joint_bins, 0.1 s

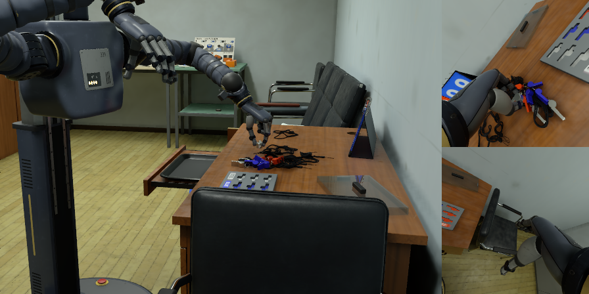R joints 114 63 -84 123 -97 89 -120, 471 -236 1116, 0 0 -100, 100 0 0, 96, tips 15 -12 123, 21 106 124, 4 106 125, -13 107 122, -28 104 102. L joints 39 84 -58 120 45 -47 50, 475 379 838, 4 3 -100, -100 3 -4, 7, tips 15 -30 124, 16 -60 125, 6 -45 64, -10 -42 57, -22 -42 52. Torso joints 641. Base. Camera 1122 -1148 1234, -45 86 -24, 89 46 1

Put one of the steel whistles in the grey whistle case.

128 128 128 128 128 128 128 255 128 128 128 128 128 128 128 128 128 128 128 128 128 128 128 139 114 121 126 123 119 125 0 128 128 128 128 128 128 128 128 128 128 128 128 128 128 128 128 128 128 128
